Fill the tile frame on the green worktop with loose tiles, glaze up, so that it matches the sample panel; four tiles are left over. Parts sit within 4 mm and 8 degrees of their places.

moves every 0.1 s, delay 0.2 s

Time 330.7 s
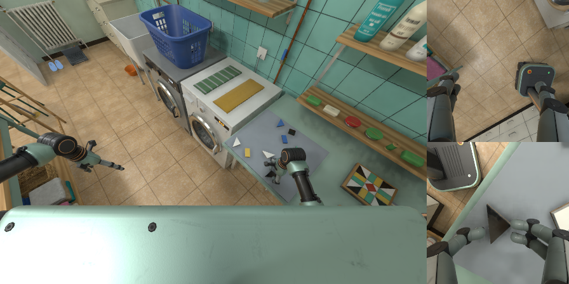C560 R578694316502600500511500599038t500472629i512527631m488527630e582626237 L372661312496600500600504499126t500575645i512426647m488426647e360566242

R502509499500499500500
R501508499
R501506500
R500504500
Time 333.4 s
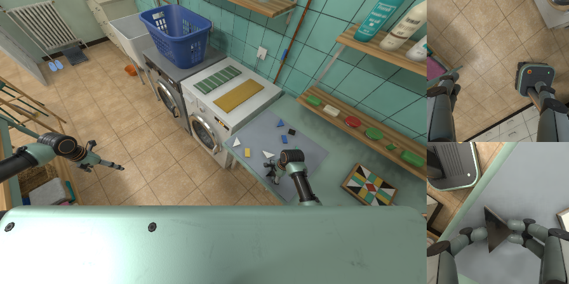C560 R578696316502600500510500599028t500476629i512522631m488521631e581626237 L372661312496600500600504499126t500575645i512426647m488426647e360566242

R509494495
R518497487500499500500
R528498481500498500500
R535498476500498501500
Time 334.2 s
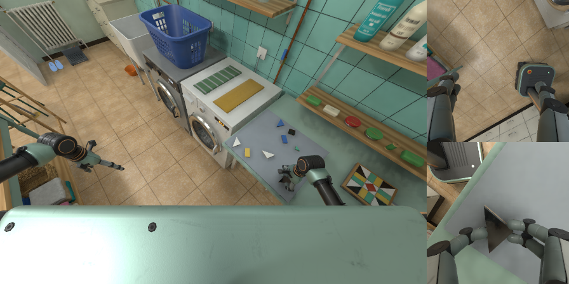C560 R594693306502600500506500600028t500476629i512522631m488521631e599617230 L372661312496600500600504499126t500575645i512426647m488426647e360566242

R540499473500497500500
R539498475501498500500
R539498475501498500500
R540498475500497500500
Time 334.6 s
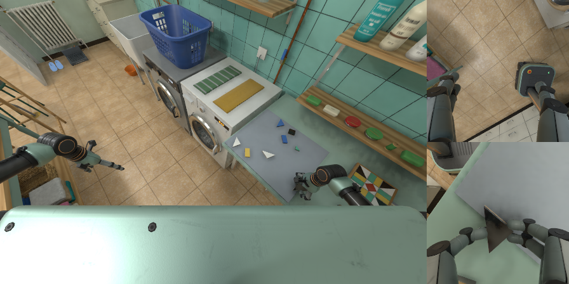C560 R610692296502600500503500600028t500476629i512522630m488521631e616602225 L372661312496600500600504499126t500575645i512426647m488426647e360566242

R538499476500497500500
R539500476500497500500
R541501475
R542500474500498500500
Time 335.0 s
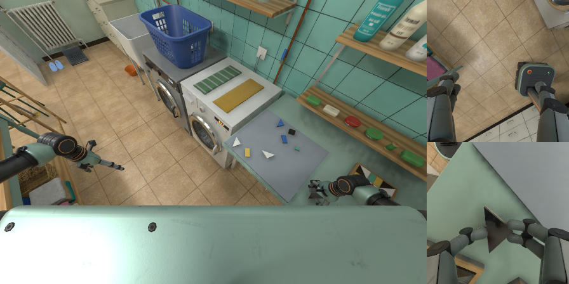C560 R626692286502600501499499600028t500476629i512522630m488521631e628584225 L372661312496600500600504499126t500575645i512426647m488426647e360566242

R539499474500497500500
R539499473500497500500
R538500473500497500500
R538500474500497500500
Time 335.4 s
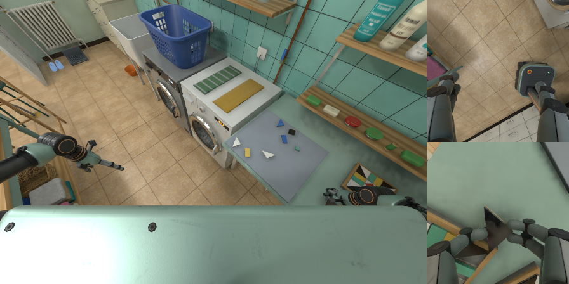C560 R642692276501600501495499600028t500476629i512522630m488521631e633572229 L372661312496600500600504499126t500575645i512426647m488426647e360566242

R538499474500497499500
R539499474
R539499474499497500500
R538500475500497500500
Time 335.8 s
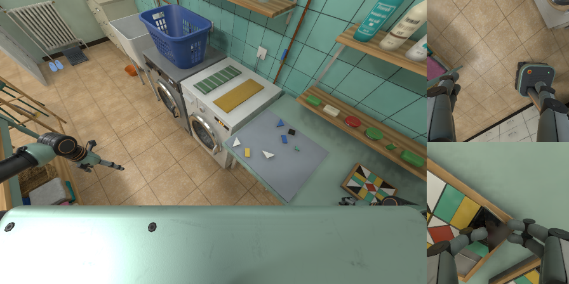C560 R658692266502600501491499600028t500476629i512522630m488521631e634568229 L372661312496600500600504499126t500575645i512426647m488426647e360566242

R539500475500497500500
R536500477500497499500
R531500480
R523500484500498499500
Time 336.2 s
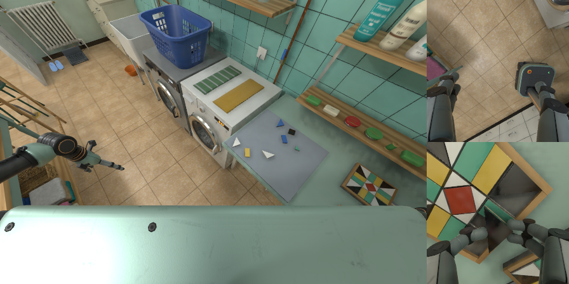C560 R674693256501600501488499599028t500476629i512522630m488521631e632575226 L372661312496600500600504499126t500575645i512426647m488426647e360566242

R514500488
R506500494500498500500
R502500498500498500500
hold
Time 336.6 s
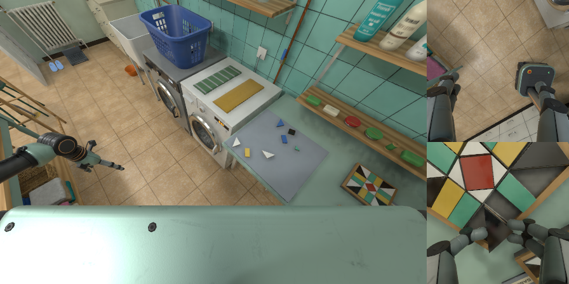C560 R682693250502600501486499599028t500476629i512522630m488521631e629582227 L372661312496600500600504499126t500575645i512426647m488426647e360566242

R499499499
hold
hold
hold
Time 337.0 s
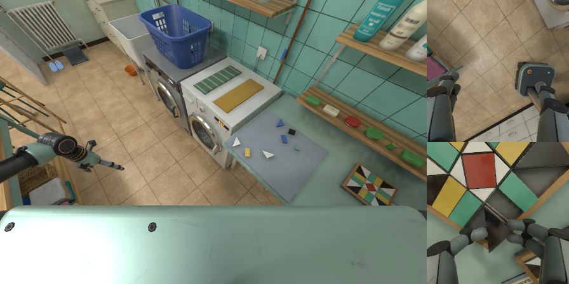C560 R683693250502600501484499599028t500476629i512522630m488521631e629583228 L372661312496600500600504499126t500575645i512426647m488426647e360566242

hold
R500499500
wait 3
R500501499500499500500t500502500i500497499
R500503499
R500505499
R500505499t500502500i500498499
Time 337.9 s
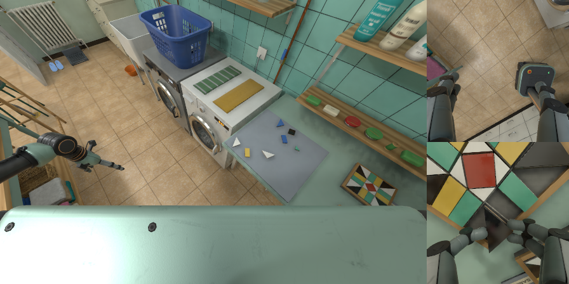C560 R683693250502600501483499599028t500476629i512522630m488521631e629583228 L372661312496600500600504499126t500575645i512426647m488426647e360566242

R500504499m500498499
R499502499
R499501499500499500500t500502499
R500499499500498500500
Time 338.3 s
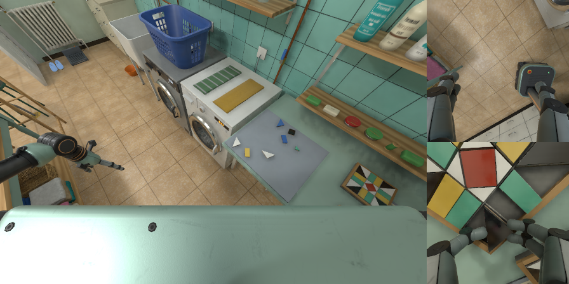C560 R683695250501600501483499599028t500476630i512522630m488521630e627587229 L372661312496600500600504499126t500575645i512426647m488426647e360566242

hold
hold
hold
R500499500
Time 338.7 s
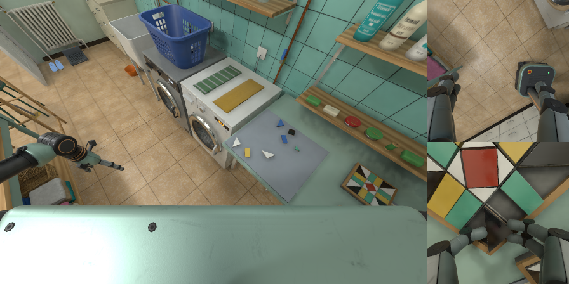C560 R683696249501600501481499598028t500476630i512521630m488521630e627587229 L372661312496600500600504499126t500575645i512426647m488426647e360566242

R501499500500501500500
R501499500500500500500
R500500499500499500500
R499500499
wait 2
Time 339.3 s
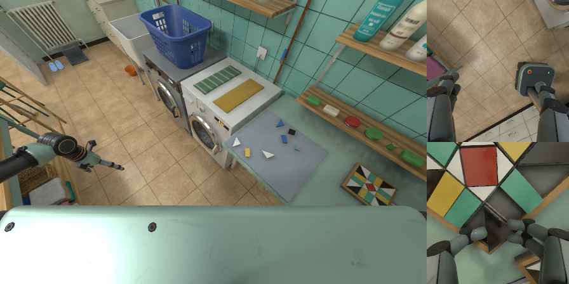C560 R683696249501600501481499598028t500476630i512521630m488521630e627587230 L372661312496600500600504499126t500575645i512426647m488426647e360566242

hold
R500498499500499500500
R500498499500498500500
R500498499500499500500
R499499499500501500500
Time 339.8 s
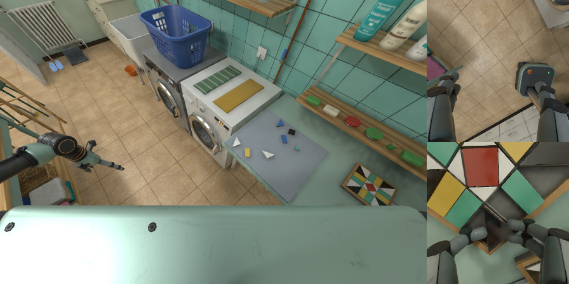C560 R683696249501600501480499598028t500476630i512521630m488521630e627587230 L372661312496600500600504499126t500575645i512426647m488426647e360566242

hold
R500499499500501500500
hold
hold
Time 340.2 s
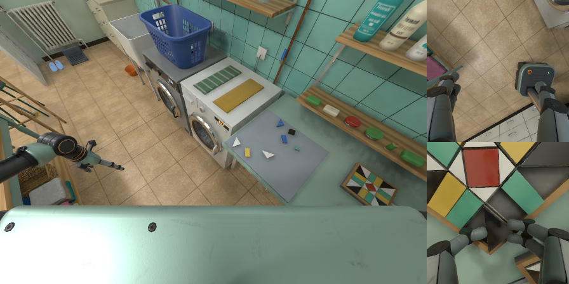C560 R683695249501600501480500598028t500476630i512521630m488521630e627587229 L372661312496600500600504499126t500575645i512426647m488426647e360566242

R499500500500499500500
R499500500500498500500
R499500500500499500500
R500499499500501500500
R500499499
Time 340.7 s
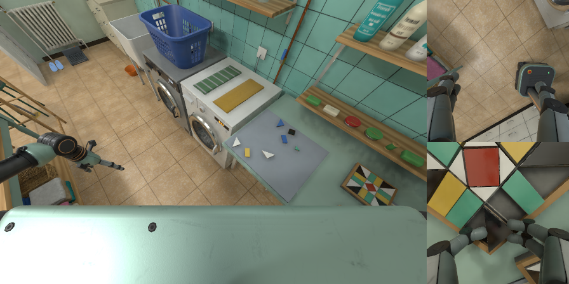C560 R683696249501600501479500598028t500476630i512521630m488521630e627587230 L372661312496600500600504499126t500575645i512426647m488426647e360566242

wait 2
Rt500501500i500499500m500499500
Rt500499500i500499500m500499500
Rt500498500i500502500m500502500
Rt500497500i500503500m500503500
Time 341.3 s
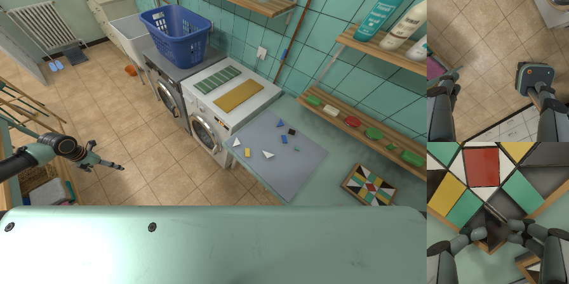C560 R683696249501600501480500598028t500475630i512521630m488521630e627587230 L372661312496600500600504499126t500575645i512426647m488426647e360566242

Rt500496500i500505500m500505500
Rm500505500
Rt500498500i500503500m500504500
Ri500502500
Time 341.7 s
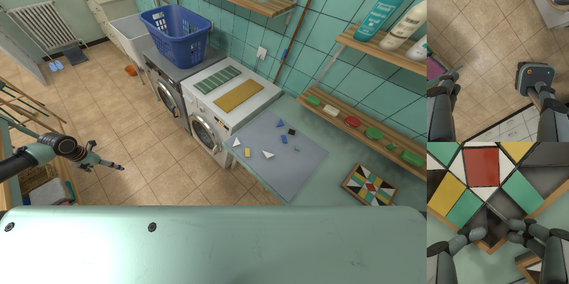C560 R683696249501600501480500598034t500473630i512524631m488523631e627587230 L372661312496600500600504499126t500575645i512426647m488426647e360566242

hold
Rt500501500
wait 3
R500497500
R500495500
R500492500
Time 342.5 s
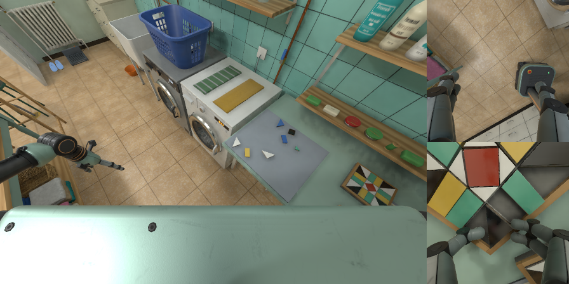C560 R683695249501600501480500598039t500471630i512527631m488527631e627587229 L372661312496600500600504499126t500575645i512426647m488426647e360566242

R499491498
R500489499
R499491499
R499492500
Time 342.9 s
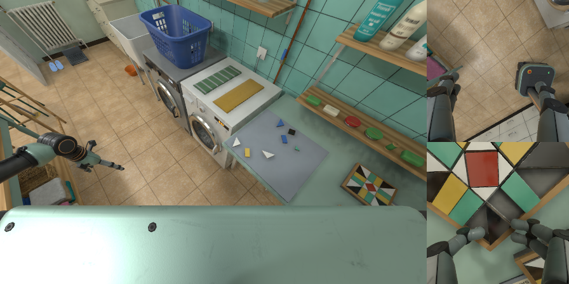C560 R683693249501600500480500598039t500471630i512527631m488527631e629583228 L372661312496600500600504499126t500575645i512426647m488426647e360566242

hold
hold
hold
R496497503501499500500
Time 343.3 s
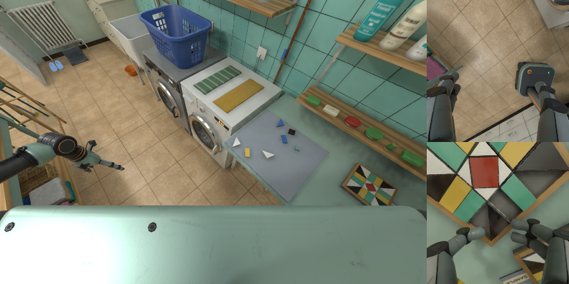C560 R683690249501600500480500598039t500471630i512527631m488527631e631579227 L372661312496600500600504499126t500575645i512426647m488426647e360566242

R490496508501498500500t500502499i500498500m500498500
R480497517500494500500t500501500i500499500m500499500
R471498525500492500500t500502499i500498499m500498499
R463498531500490500500t500501500i500499500m500499500
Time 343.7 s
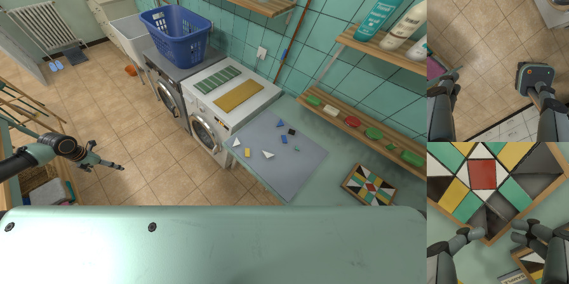C560 R681690251501600501479499598038t500472630i512527631m488527631e632576227 L372661312496600500600504499126t500575645i512426647m488426647e360566242

R459499533500488500500m500499500
R456499536500487500500m500501500
R456498537500488500500m500501500
R456498537500488501500
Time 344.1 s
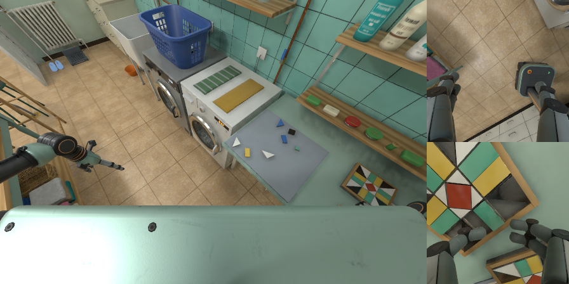C560 R667689262502600501466500594035t500473630i512526630m488525630e635567231 L372661312496600500600504499126t500575645i512426647m488426647e360566242

R457499535500488501500
R457499534500488500500
R457499532501488500500t500499500
R457499532501488500500
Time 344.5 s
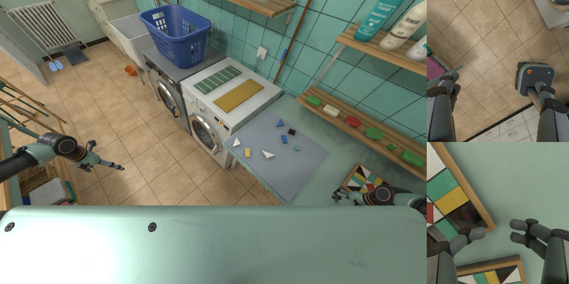C560 R650689277501600501450500587035t500473630i512526631m488526631e635567233 L372661312496600500600504499126t500575645i512426647m488426647e360566242

R456500533500488500500
R455500534500488500500
R456500533500488500500
R456499533500488500500
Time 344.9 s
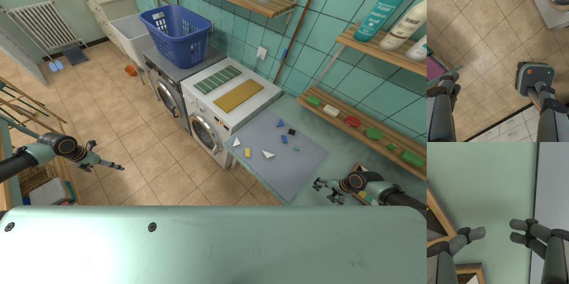C560 R632689290501600501436500577036t500473630i512526631m488526631e630582229 L372661312496600500600504499126t500575645i512426647m488426647e360566242

R457499532500488500500
R457500532501488500500
R456501533501488500500
R454500533500488500500
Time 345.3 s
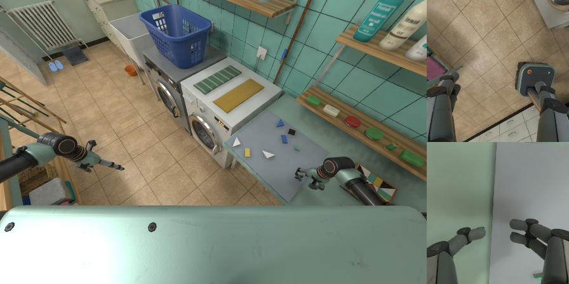C560 R614689304501600501424500565036t500473630i512526631m488526631e617603231 L372661312496600500600504499126t500575645i512426647m488426647e360566242

R454500532500488500500
R454500531500488500500
R455500531500488500500
R454500530500488500500
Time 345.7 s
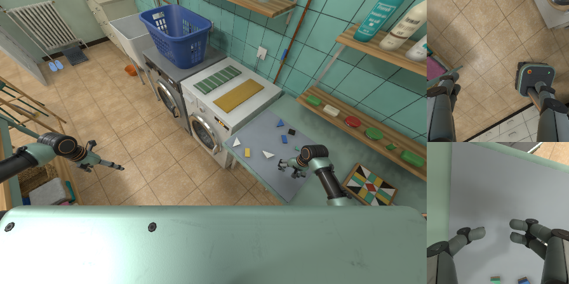C560 R596689317500600502414500550036t500473630i512526631m488526631e598619240 L372661312496600500600504499126t500575645i512426647m488426647e360566242

R453501529500488500500
R454501527500488500500
R454500528500488500500
R456501528500488500500
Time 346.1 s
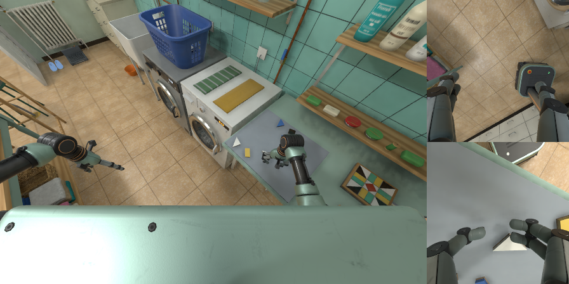C560 R577690329500600501406500535036t500473630i512526631m488526631e577627252 L372661312496600500600504499126t500575645i512426647m488426647e360566242

R456504528501488500500
R460506526501489500500
R464506523501491500500
R479505514500494500500
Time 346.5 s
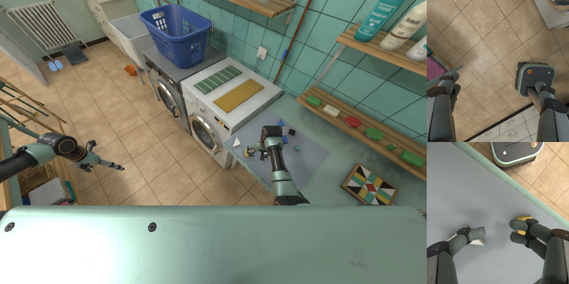C560 R559691341500600501402500518036t500473630i512526631m488526631e560627264 L373661312496600500600504499126t500575645i512426647m488426647e360566242

R492504505
R499503500
hold
hold
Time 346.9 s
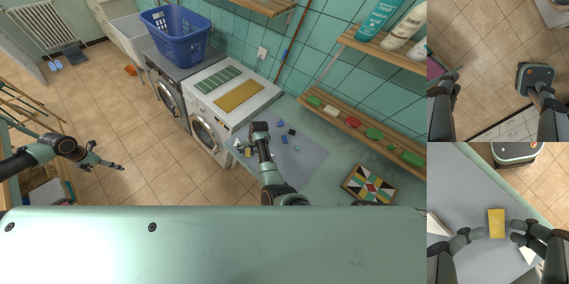C560 R549693347500600501400500509036t500473630i512526631m488526631e552625271 L373661312496600500600504499126t500575645i512426647m488426647e361565242

hold
hold
R501499499
R502499499
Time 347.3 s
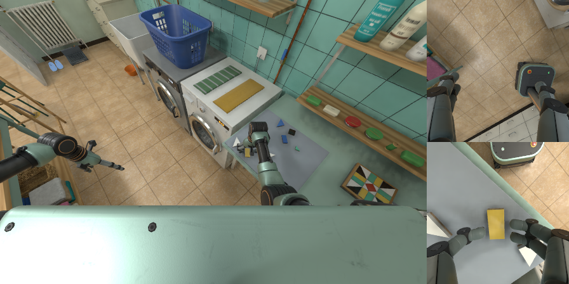C560 R549693348500600501400500509036t500473630i512526631m488526631e552625271 L373661312496600500600504499126t500575645i512426647m488426647e360566242

R502499498
R502499498
hold
hold
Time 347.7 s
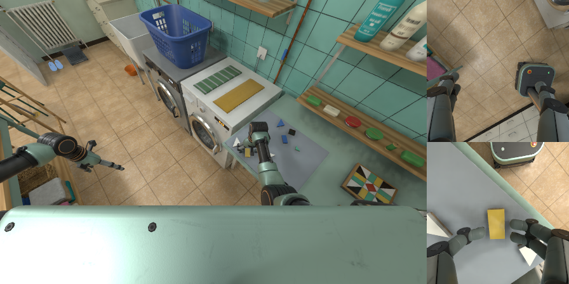C560 R549693347500600501400500509036t500473630i512526631m488526631e552625271 L373661312496600500600504499126t500575645i512426647m488426647e360566242

hold
R501501499
R501502499
R501505499
R501507498
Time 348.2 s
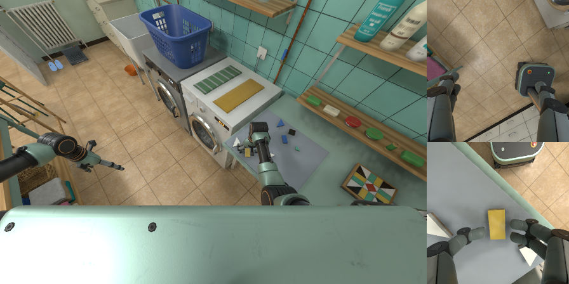C560 R549694347500600501400500509036t500473630i512526631m488526631e552625271 L373661312496600500600504499126t500575645i512426647m488426647e360566242

R501508498
R501508499
R501506500
R501504499
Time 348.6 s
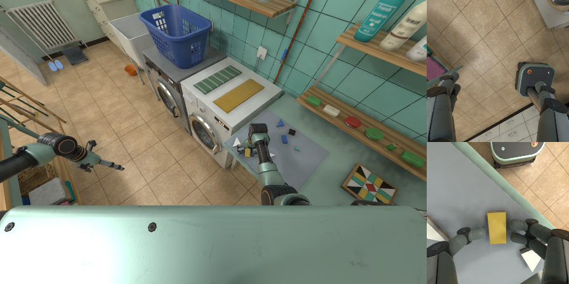C560 R550696347500600501400500509036t500473630i512526631m488526631e553625271 L373661312496600500600504499126t500575645i512426647m488426647e360566242

hold
hold
Ri500501500
hold
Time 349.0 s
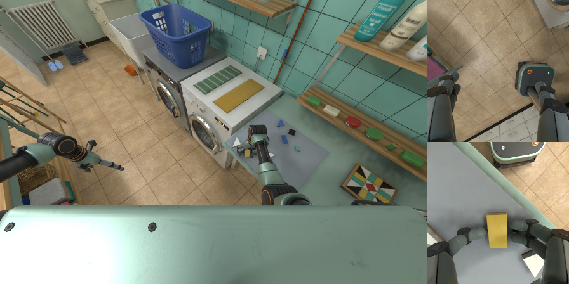C560 R550699347500600501400500509036t500473630i512525631m488526630e553625271 L373661312496600500600504499126t500575645i512426647m488426647e360566242

Rt500505500i500496500m500496500
R500500500i500495500m500495500
R500501500t500505500
Rt500503500i500495500m500495500
Ri500495500m500495500
Rt500497500i500500501
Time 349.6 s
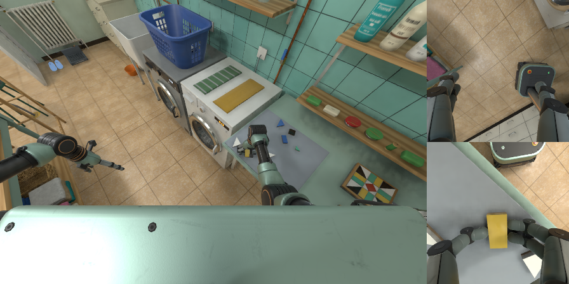C560 R549699347500600502400500509027t500477630i512522630m488522630e553624272 L373661312496600500600504499126t500575645i512426647m488426647e360566242

Rt500499499i500500499m500500499
Rt500502498i500499499m500499499
Rm500500499
Rt500504499i500497500m500498500
hold
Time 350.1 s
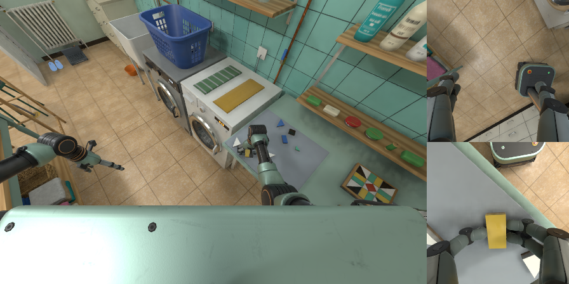C560 R549699347500600501400500509027t500476629i512520630m488520630e553624272 L373661312496600500600504499126t500575645i512426647m488426647e361566242

hold
R501499498
R502497498
R502494499m500497499
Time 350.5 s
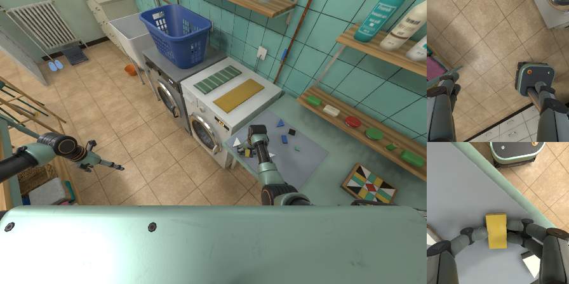C560 R549699347500600501400500509025t500477629i512519630m488520630e553624272 L373661312496600500600504499126t500575645i512426647m488426647e361566242

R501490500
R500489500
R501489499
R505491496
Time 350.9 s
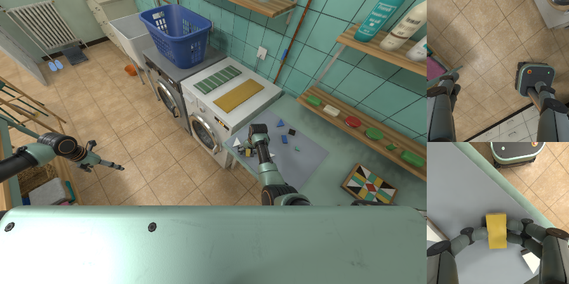C560 R550696347500600501400500509025t500477629i512519631m488519630e553625271 L373661312496600500600504499126t500575645i512426647m488426647e360566242

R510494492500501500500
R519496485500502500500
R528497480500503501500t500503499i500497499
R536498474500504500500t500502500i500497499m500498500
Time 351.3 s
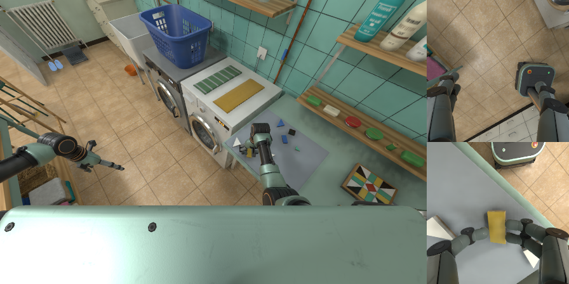C560 R552693345500600501401500510022t500479628i512518630m488518630e554625269 L373661312496600500600504499126t500575645i512426647m488426647e361565242

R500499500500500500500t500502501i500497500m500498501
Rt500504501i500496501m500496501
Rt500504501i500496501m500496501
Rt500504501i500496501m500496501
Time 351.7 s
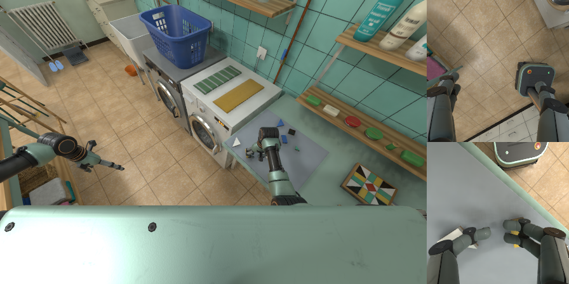C560 R556693342499600502401499512017t500481629i512515630m488516630e559627264 L372661312496600500600504499126t500575645i512426647m488426647e359566243

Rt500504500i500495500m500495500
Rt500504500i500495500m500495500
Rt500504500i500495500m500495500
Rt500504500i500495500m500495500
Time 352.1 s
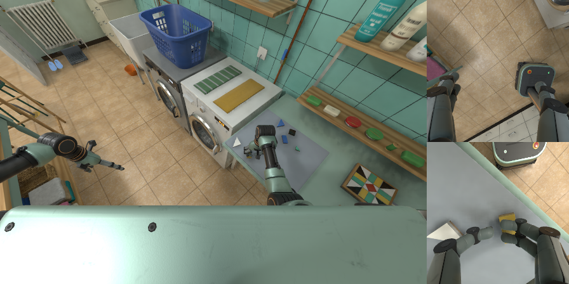C560 R556693342500600501401500512007t500486629i512510631m488511631e557627265 L373661312496600500600504499126t500575645i512426647m488426647e361566242

Rt500499500i500501500m500501500
R499500500500499500500t500490500i500514500m500513500
R499500500t500483502i500520500m500519500
R497500501500497500500
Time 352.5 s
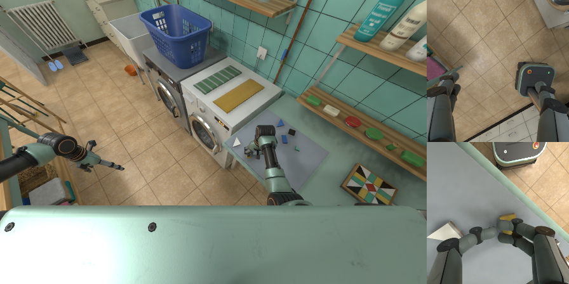C560 R556693342500600501401500512001t500489629i512507631m488507631e557627266 L373661312496600500600504499126t500575645i512426647m488426647e360566242

R496501502500496500500t500491501
R494501504500495500500
R493501505501494500500
R493501505501494501500t500500499
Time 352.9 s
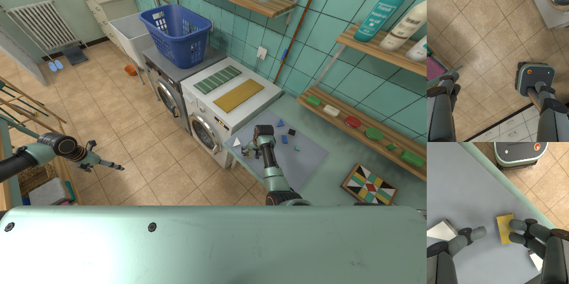C560 R554693343500600501400500507035t500473631i512525631m488525631e556626266 L373661312496600500600504499126t500575645i512426647m488426647e360566242

R494501504500495501500
R496500504500496500500
R497500502500497500500
hold
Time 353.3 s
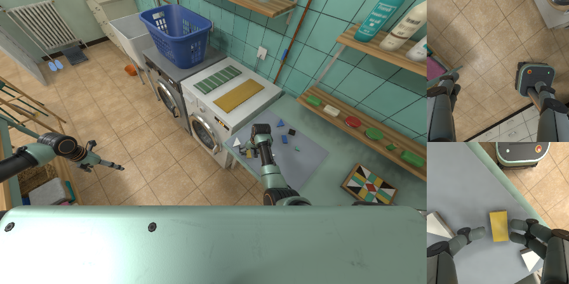C560 R552694345499600501400499499036t500473630i512526631m488526631e554626269 L373661312496600500600504499126t500575645i512426647m488426647e360566242

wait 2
R501500499
R501501499500499500500
R501504500500498500500
R500506500500498500500
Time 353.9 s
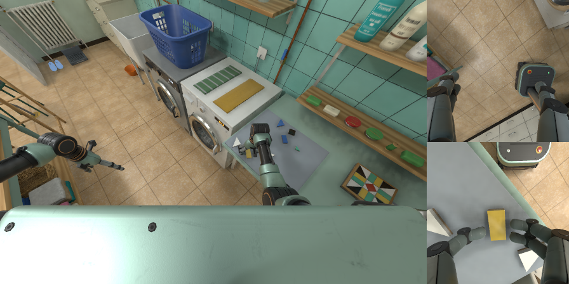C560 R551694346499600501400499497036t500473630i512526631m488526631e553625269 L373661312496600500600504499126t500575645i512426647m488426647e360566242

R501507499
R501507499501499500500
R501506498
R501504498
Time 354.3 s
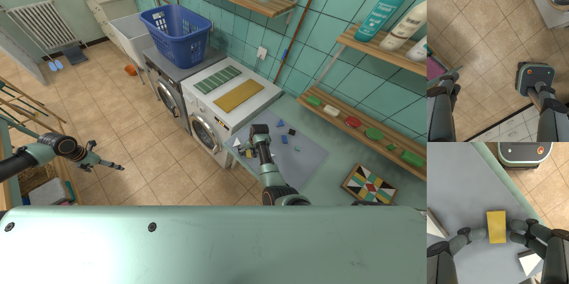C560 R551697346499600501400499495036t500473630i512526631m488526631e553625270 L373661312496600500600504499126t500575645i512426647m488426647e360566242

hold
hold
hold
hold
